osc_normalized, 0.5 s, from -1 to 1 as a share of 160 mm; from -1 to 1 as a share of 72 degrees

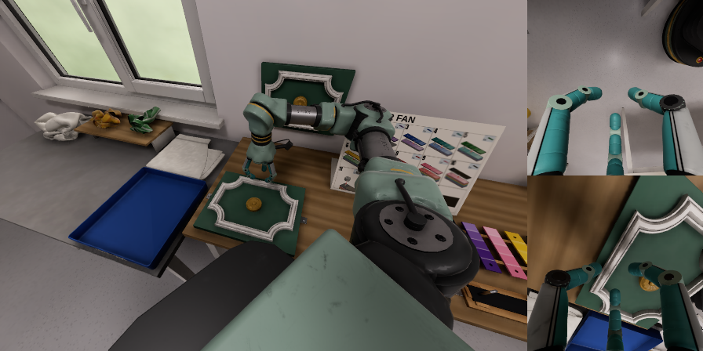R 425 -318 82, 1 0 -100, -56 83 0, 45, tips 0 -31 147, 26 15 146, -27 15 146. L 524 482 72, 0 0 -100, -54 -84 0, 45, tips 0 30 147, 26 -15 146, -26 -15 146. Base. Head -39 47. Camera 87 -50 541, 53 -43 -73, -63 -78 0

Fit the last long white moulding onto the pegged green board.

[-0.127, -0.008, 0.602, 0.000, 0.000, 0.000, 0.19, 0.000, -0.038, -0.003, 0.038, 0.020, 0.000, -0.033, 0.021, 0.000, 0.000, 0.000, 0.000, 0.000, 0.000, 0.000, 0.37, 0.000, 0.000, 0.000, 0.000, 0.000, 0.000, 0.000, 0.000, 0.000, 0.000, 0.000, 0.000, 0.000, 0.000]
